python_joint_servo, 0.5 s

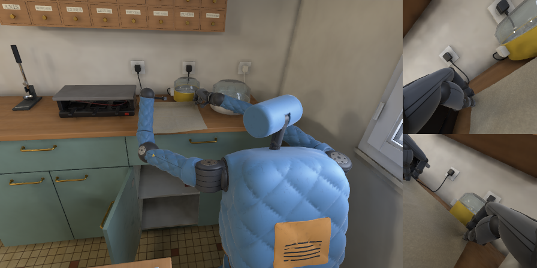R joints 123 -19 -87 36 39 -39 58, 827 209 915, 57 25 -78, 71 31 63, 0, tips 17 39 125, 24 52 125, 6 49 126, -13 48 121. L joints 95 46 -28 70 42 -64 11, 828 489 914, 48 7 -88, -87 -12 -48, 0, tips 14 -40 125, 24 -49 124, 6 -50 126, -13 -48 121. Torso joints 72. Camera -451 408 1462, 84 -16 -51, -16 -99 5
right.servo_j([2.139, -0.334, -1.510, 0.630, 0.687, -0.672, 1.010])
right.gripper.move(0.000)
right.move_thumb(0.017, 0.039, 0.125)
right.move_index(0.024, 0.052, 0.125)
right.move_middle(0.006, 0.049, 0.126)
right.move_ring(-0.013, 0.048, 0.121)
left.servo_j([1.662, 0.808, -0.491, 1.230, 0.738, -1.114, 0.194])
left.gripper.move(0.000)
left.move_thumb(0.014, -0.040, 0.125)
left.move_index(0.024, -0.049, 0.124)
left.move_middle(0.006, -0.050, 0.126)
left.move_ring(-0.013, -0.048, 0.121)
torso.move(0.072)

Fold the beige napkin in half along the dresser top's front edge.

right.servo_j([2.222, -0.272, -1.523, 0.756, 0.525, -0.669, 1.199])
right.move_thumb(0.019, 0.056, 0.119)
right.move_index(0.023, 0.041, 0.122)
right.move_middle(0.006, 0.043, 0.123)
right.move_ring(-0.012, 0.048, 0.121)
left.servo_j([1.707, 0.821, -0.449, 1.295, 0.703, -1.061, 0.212])
left.move_thumb(0.018, -0.057, 0.119)
left.move_index(0.023, -0.040, 0.121)
left.move_middle(0.006, -0.044, 0.123)
left.move_ring(-0.012, -0.048, 0.121)
torso.move(0.071)
